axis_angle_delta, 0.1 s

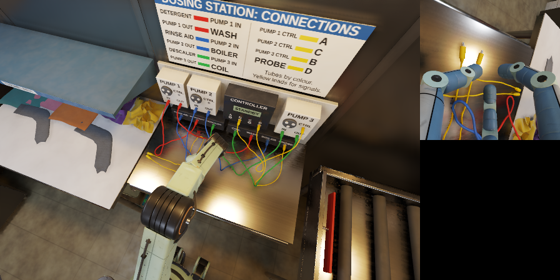R 422 102 1032, -43 47 -77, 20 88 43, 24, tips 0 -20 147, 17 10 146, -17 10 146. Base. Camera 199 -141 1909, 44 20 -88, 38 -93 -2

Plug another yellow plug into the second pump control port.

position: -0.8 2.1 -2.2; rotation: -0.12 0.23 0.97 9.8; gripper: 2.4; thumb: 0.0 0.0 0.0; index: 0.0 0.0 0.0; middle: 0.0 0.0 0.0
